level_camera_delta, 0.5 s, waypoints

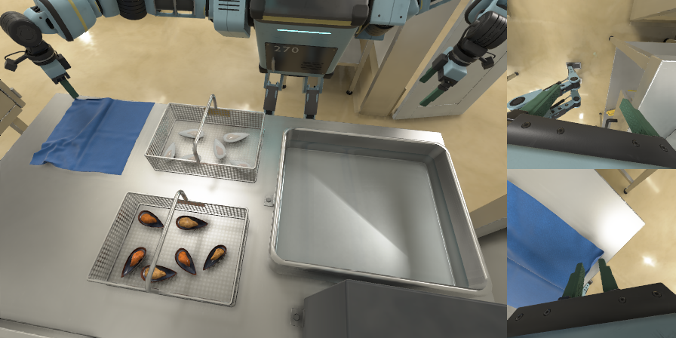R -623 562 659, 0 100 0, -69 0 72, 27. L 559 558 645, -20 98 7, -33 0 -94, 110. Camera 1514, -1 85 52, 100 1 0

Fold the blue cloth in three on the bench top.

R531440477497476502537 L501500500
